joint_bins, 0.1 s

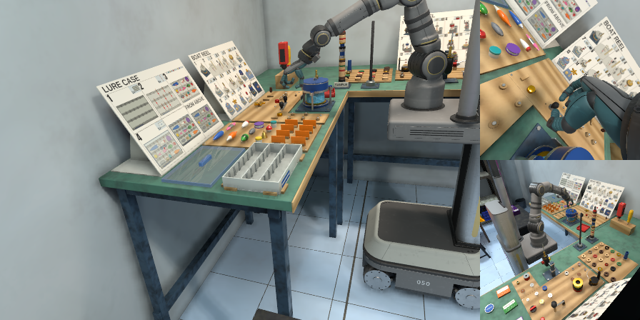R joints -28 13 -10 104 -14 27 22, 527 149 899, 2 -2 -100, 99 12 1, 11, tips 15 23 91, 14 56 92, 5 36 62. Torso joints 428. Base. Camera 167 1428 1223, 40 -82 -42, -91 -39 -11

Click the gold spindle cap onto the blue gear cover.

124 141 126 117 127 129 139 34 128 128 128 128 128 128 128 128 128 128 128 128 128
